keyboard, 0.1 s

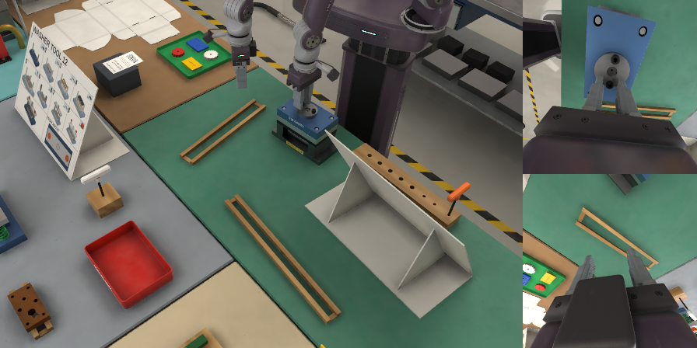R -58 942 1248, 0 100 0, 10 0 -99, 60. L 122 975 1176, 0 100 0, -70 0 -71, 25. Base. Camera 1974, 0 74 67, 100 0 0

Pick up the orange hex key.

L> d6 r8 s4 q1
